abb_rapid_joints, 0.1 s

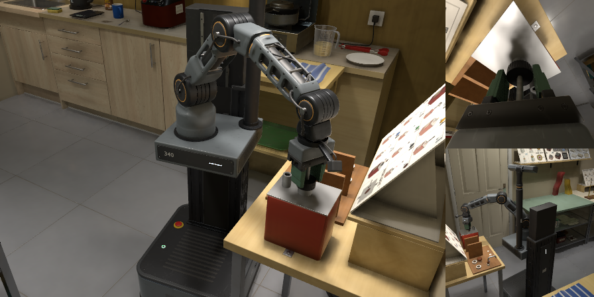R joints -54 36 76 0 68 5, 375 438 199, 0 0 -100, 75 -66 0, 46. Torso joints 464. Base. Camera 1191 515 748, -81 -29 -51, -35 94 1
MoveAbsJ [-54.2,36.2,75.6,0.2,68.2,5.3], vmax, fine, tool0;
g_MoveTo 45.8;
Set_torso [463.6];
Set_base [0.0,0.0,0.0];

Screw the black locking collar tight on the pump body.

MoveAbsJ [-54.2,36.2,75.6,0.2,68.2,16.9], vmax, fine, tool0;
g_MoveTo 36.9;
